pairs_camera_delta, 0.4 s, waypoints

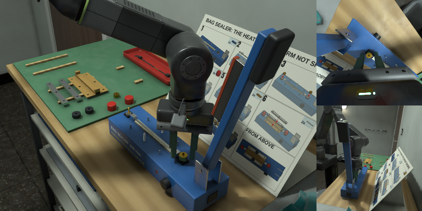R 54 102 730, -1 83 56, -99 -9 11, 29. Base. Camera 571, 1 -83 -55

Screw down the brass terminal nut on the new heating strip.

position x=+0 y=+0 z=+0 rotation rx=+0.0 ry=+0.1 rz=-0.3 grip=-29
